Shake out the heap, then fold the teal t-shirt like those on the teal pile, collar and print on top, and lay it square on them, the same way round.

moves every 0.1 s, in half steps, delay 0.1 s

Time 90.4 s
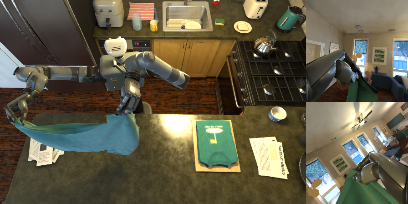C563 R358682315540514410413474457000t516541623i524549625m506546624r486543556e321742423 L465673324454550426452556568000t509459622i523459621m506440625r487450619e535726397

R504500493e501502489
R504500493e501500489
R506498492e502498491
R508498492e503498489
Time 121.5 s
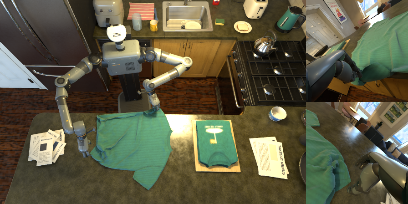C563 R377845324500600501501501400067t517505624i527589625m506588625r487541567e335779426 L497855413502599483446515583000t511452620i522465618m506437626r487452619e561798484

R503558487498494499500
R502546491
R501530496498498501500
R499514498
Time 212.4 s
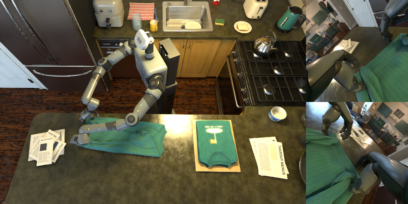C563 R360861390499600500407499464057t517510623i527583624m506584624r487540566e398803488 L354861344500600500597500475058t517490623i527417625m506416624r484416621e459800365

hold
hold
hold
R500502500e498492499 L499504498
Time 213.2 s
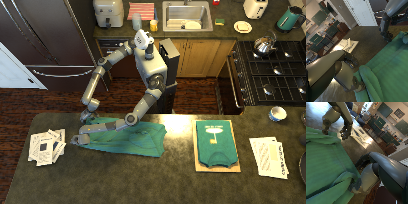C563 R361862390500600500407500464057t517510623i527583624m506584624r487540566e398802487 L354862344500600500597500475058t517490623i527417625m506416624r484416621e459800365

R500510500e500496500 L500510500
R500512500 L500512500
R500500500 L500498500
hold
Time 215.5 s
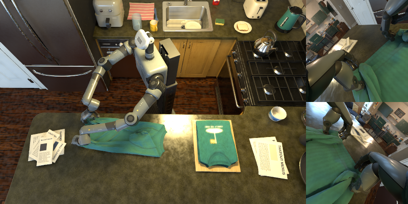C563 R361864390500600500407500464046t517513623i526575624m506576624r487540566e398801487 L354865344500600500597500476045t516486623i526424624m506424624r485424621e458801366

Rt500505500i500496500m500495500 L498506501t501495500i500504500m500505500r500505500
Rt500505500i500496500m500495500 L498508501i500504500m500505500r500505500
Rt500505500i500496500m500495500 Lt500495500i500504500m500505500r500505500
Rt500505500i500496500m500495500 L498508501t500495500i500504500m500505500r500505500
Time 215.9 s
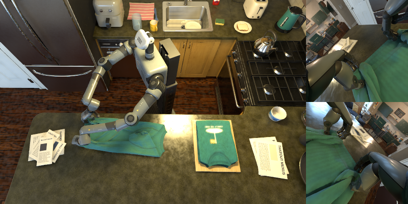C563 R361864390500600500407500464037t517516623i526570624m506570624r487540566e398801487 L354865344500600500597500476037t516484624i526430624m506430624r485430621e458801366

Rt500505500i500496500m500495500 Lt500494500i500504500m500505500r500505500
R498508499t500505500i500496500m500495500 L498510499t501494500i500504500m500505500r500505500
Rt500506500i500496500m500495500 Lt501494500i500504500m500505500r500505500
Rt500506500i500496500m500495500 Lt501493500i500504500m500505500r500505500
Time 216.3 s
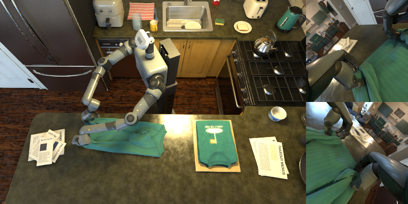C563 R361864390500600500407500464028t516520624i525565624m506564624r487540566e398801487 L354865344500600500597500476029t516480624i525435624m506436624r486436621e458801366

Rt501506500i500496500m500495500 Lt501493500i500504500m500505500r500505500
Rt501507500i500496500m500495500 Lt501492500i500504500m500505500r500505500
Rt501507500i500495500m500495500 Lt500492499i500504500m500505500r500505500
Rt500507500i500495500m500495500 L498510501t500492499i500504500m500505500r500505500
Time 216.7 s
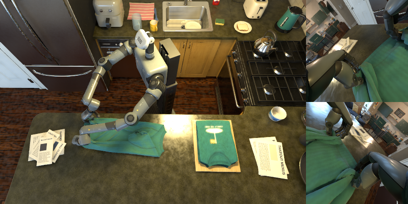C563 R361864390500600500407500464018t516525624i525560625m506557625r487540566e398801487 L354865344500600500597500476018t516476624i525439625m506443625r486442621e458801367

Rt500507500i500495500m500495500 Lt501492499i500505500m500505500r500505500
R496510499t500507500i500495500m500495500 Lt501493500i500505500m500505500r500505500
Rt501508500i500495500m500495500 Lt501498500i499505500m500506500r500505500
Rt501508500i499495500m500495500 L498510499500500500500i499506500m500506500r500505500
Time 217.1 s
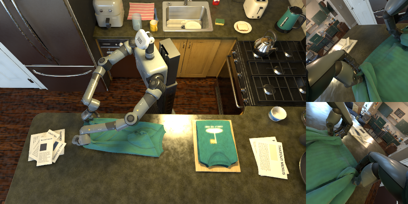C563 R361864390500600500407500464006t516531624i524554625m506551625r487540566e398801487 L354865344500600500597500476009t516472624i524444625m506448625r487448621e458801366

R494508500t501509499i499494499 Li499506499
Rt501508498i500497499m500497499 L498512499t501496500i499506499m500502499
Rt501513496i500494498m500495497r500500498 Lt501490498i500503498m500503498
Rt501516496i499494498m500493497r500500497 Lt501486497i500504498m500504498
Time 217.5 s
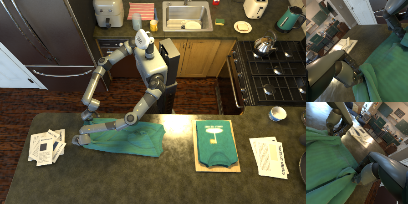C563 R361863390500600500407500464000t516533625i524550625m506549625r487540566e398801487 L354865344500600499597500476006t516473624i524450625m506451626r487452621e458801366

Rr500500497 Lt501484496i500505498
Rt502516496m500494497r500500497
Rr500500497 Lm500505497
Rr500500497
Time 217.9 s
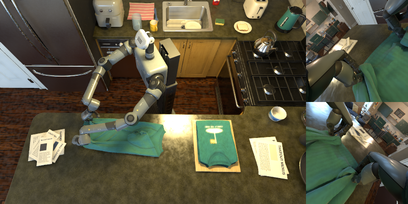C563 R361863390500600500407500464000t516533625i524550625m506549626r487540562e398801487 L354865344500600499597500476004t516470624i524450625m506451626r487452621e458801366

Rr500500497
hold
Rr500501498
Rr500501498
Rt502519494i499492497m500492496r500501499 Lt502484496i499507497m500506497
Rt504530488i499486494m500487492r500501500 Lt504472490i499513494m500509495
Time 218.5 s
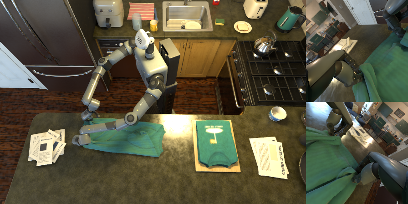C563 R361863390500600500407500464000t516533625i524550625m506549626r487541558e398801487 L354865344500600499597500476004t516470624i524450625m506451625r487452621e458801366

Rt506542478i498479490m500481487 Lt506460481i498521489m500513492
Rt507545476i498478489m500479486r500501500 Lt506458479i498522488m500514492
Rr500501499
L500510500i498523488
Lt506458479
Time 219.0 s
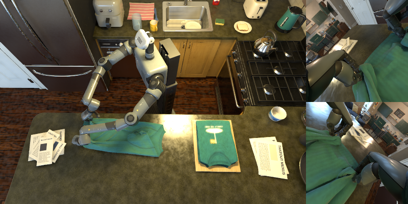C563 R361864390500600500407500464000t515535624i524549624m506549626r486542557e398801487 L354865344500600499597500476001t516468624i524450624m506450626r487452621e458801366

Ri498479489
R496508501 Li498524488
hold
R500502500 L504504499
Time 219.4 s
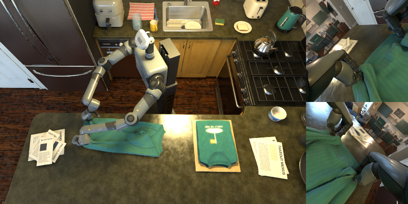C563 R361864390500600500407500464000t515535624i524549624m506549626r486543557e398801487 L354865344500600499597500476001t516468624i524451625m506450626r487452621e458801366

R504496499 L508498500t507457478i498524487
R512486497 L514486498
R520476497 L520472499502500499500
R528466497 L529462498
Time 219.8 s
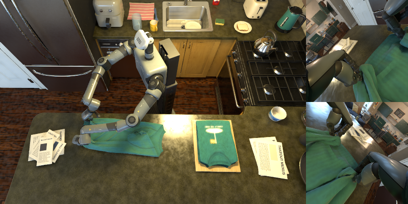C563 R362862390500600500407500464000t515535624i524549624m506549626r486543557e397800487 L356863344500600500597500476001t516468624i524451624m506450626r487452621e461801364

R534462497 L535460499
R538464496 L538462496
R540466495 L540466493
R542464493 L542466493
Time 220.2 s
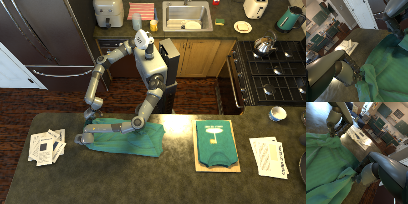C563 R370854389500600500407499464000t515535624i524549624m506549626r486543557e396797487 L363854343500600500597500476001t516468624i524451624m506450626r487452621e471797357

R542464493 L542468495
R542466495502500499500 L542466495
R542466495 L542466495e543474484
R542466495 L542466493
